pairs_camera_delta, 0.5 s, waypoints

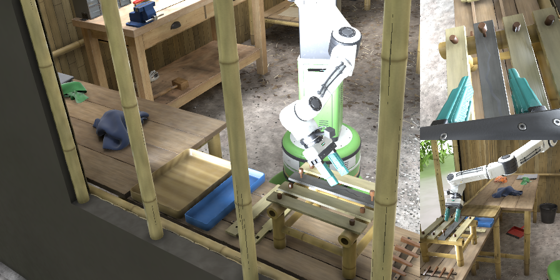R 387 109 1653, 58 82 0, -63 45 -63, 54. Camera 1190, -11 -86 -50

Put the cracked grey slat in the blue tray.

position x=-1 y=+32 z=+23 rotation rx=+0.7 ry=-0.5 rz=+0.8
